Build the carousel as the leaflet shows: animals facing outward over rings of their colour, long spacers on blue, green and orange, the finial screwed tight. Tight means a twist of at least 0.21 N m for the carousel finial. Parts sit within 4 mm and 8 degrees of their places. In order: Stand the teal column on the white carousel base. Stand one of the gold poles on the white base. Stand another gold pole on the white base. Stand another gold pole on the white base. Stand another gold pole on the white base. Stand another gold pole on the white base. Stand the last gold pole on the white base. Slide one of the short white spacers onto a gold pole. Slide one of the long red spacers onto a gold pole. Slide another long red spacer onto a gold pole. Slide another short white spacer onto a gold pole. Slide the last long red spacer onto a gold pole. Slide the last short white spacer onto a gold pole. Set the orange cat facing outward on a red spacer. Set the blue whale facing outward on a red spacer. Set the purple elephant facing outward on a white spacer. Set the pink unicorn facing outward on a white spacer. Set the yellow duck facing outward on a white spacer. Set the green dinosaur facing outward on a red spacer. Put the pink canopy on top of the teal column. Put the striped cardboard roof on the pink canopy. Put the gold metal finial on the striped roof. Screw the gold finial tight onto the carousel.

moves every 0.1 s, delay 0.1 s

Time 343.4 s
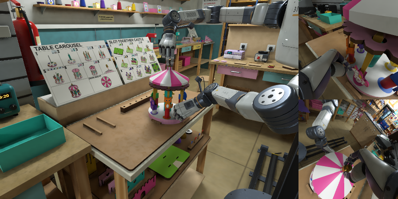C523 R527545469500600500475500403019t513527624i525560625m506561625r491541557l479541552e597489537 L536607448479581554593501535000t509448621i519457623m506454563r490457556l478458551e583550351

R499499500500525500500r499501499
R499499500500519500500t508528490r500502499
R498500501499514500500
R498500501500510500500
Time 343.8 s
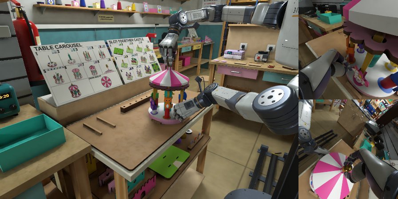C523 R527545468500600500448500415018t511527624i525559625m507562625r490543556l478542551e602487540 L536607448479581554594501535000t509448620i519457623m506454563r490457556l478458551e583551351

R499500501500510500500t511528490
R499500501500509500500
R499500501500510500500
R499500501500510500500t512528489i496484493
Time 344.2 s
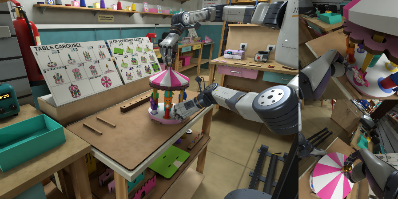C523 R527545469500600499438499422018t511527624i525559625m507562625r490543556l478542551e603486540 L536607448479581554594501535000t509448621i519457623m506454563r490457556l478458551e583551351

R499500501500510500500
R499500500500509500500
R499500500500498500500t513528490i495484493 L499500500500500500500
hold
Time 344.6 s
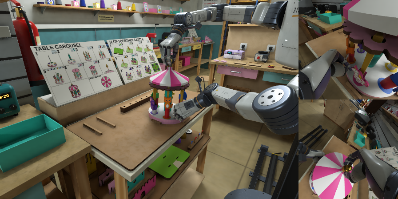C523 R527545469499600499430499429018t511527623i526558625m507562625r490543556l478542551e604486541 L536607448479581554593501535000t509448620i519457623m506454563r490457556l478458551e583551351

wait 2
Rt512529489
R500500500500500500500t508518495i497489496m499492497
Rt501503500i499498500m500499500
R500500500500499500500t500498500i500502500m500502500
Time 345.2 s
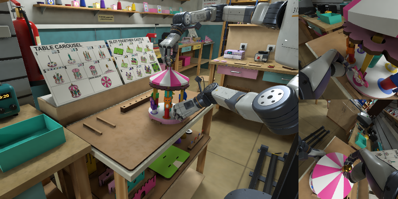C523 R527545469499600499434499425019t513527624i525559625m507561625r490543556l478542551e604486541 L535607448479581554593501535000t509448621i519457622m506454563r490457556l478458551e583551351

Rt500497500i500504500m500504500
Rt501493499i501511499m500508499r500499501l500499501
R500500500t502491500i501515499m500511500r500499502
Rt502495500i499511500r500498506l500498505
